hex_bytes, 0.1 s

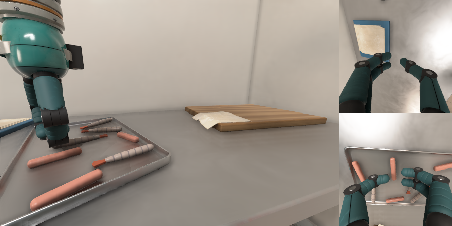R -163 79 180, 0 100 0, -71 0 71, 22, tips 0 -20 130, 12 19 131, -12 19 131. L -425 -1 168, -9 95 30, 28 31 -91, 17, tips 0 18 145, 12 -17 147, -12 -17 146. Base. Head -18 12. Camera 961, 0 21 98, 100 0 0

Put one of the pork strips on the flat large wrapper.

7FF7FB83E800800800D40800800800800800800800800800800800800800800800DC9800800800800800800800800800800800800800800
